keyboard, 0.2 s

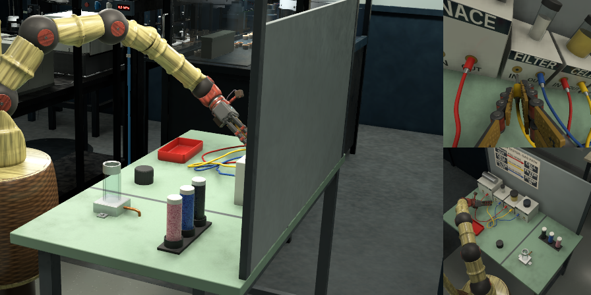R 138 655 2128, 66 58 -49, -34 -35 -87, 13. Camera 720, 1 30 95, 100 -4 0

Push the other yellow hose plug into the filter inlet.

> d2 s1 x13
